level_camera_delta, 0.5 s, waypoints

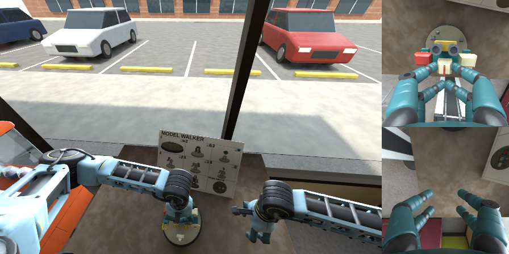R 213 587 141, 0 100 0, 8 0 100, 44, tips 18 -30 131, 19 30 131, -19 30 131, -19 -30 131. L -40 579 169, -3 100 0, 100 3 -6, 20, tips 18 17 130, 19 -19 131, -19 -5 126, -19 6 126. Base. Head 11 42. Camera 1599, 0 67 74, 100 0 0

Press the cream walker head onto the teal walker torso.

R500500500500500500499t500500500i500500500m500500500r500501500 L499512500500500500485t501483493i499529485m500512493r500488493 B500500500 E499500
